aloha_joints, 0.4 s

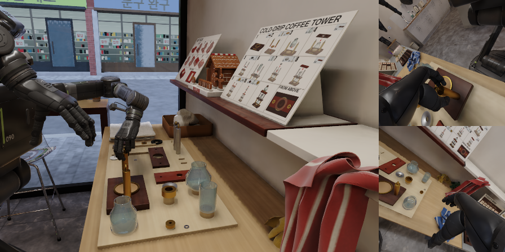R joints 112 71 -65 133 -88 93 -127, 360 -241 1095, 0 0 -100, 99 17 0, 96, tips 15 -12 123, 21 106 124, 4 106 125, -13 107 122, -28 104 102. L joints 99 55 -97 111 120 -62 -55, 388 140 901, 0 0 -100, 23 97 0, 28, tips 16 -25 125, 24 -67 125, 6 -68 125, -10 -42 58, -22 -41 53. Torso joints 235. Base. Camera 642 -770 1281, 0 96 -27, 100 1 2
[1.725, 0.952, -1.691, 1.942, 2.095, -1.074, -0.965, 0.29, 0.016, -0.025, 0.125, 0.024, -0.067, 0.125, 0.006, -0.068, 0.125, -0.010, -0.042, 0.058, -0.022, -0.041, 0.053, 1.959, 1.232, -1.136, 2.320, -1.532, 1.632, -2.209, 1.00, 0.015, -0.012, 0.123, 0.021, 0.106, 0.124, 0.004, 0.106, 0.125, -0.013, 0.107, 0.122, -0.028, 0.104, 0.102, 0.235, 0.000, 0.000, 0.000]

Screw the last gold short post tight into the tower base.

[1.728, 0.962, -1.694, 1.956, 2.077, -1.054, -0.924, 0.06, 0.015, -0.030, 0.124, 0.024, -0.062, 0.125, 0.006, -0.061, 0.125, -0.010, -0.041, 0.066, -0.021, -0.039, 0.060, 1.960, 1.231, -1.135, 2.319, -1.531, 1.633, -2.208, 1.00, 0.015, -0.012, 0.123, 0.021, 0.106, 0.124, 0.004, 0.106, 0.125, -0.013, 0.107, 0.122, -0.028, 0.104, 0.102, 0.235, 0.000, 0.000, 0.001]
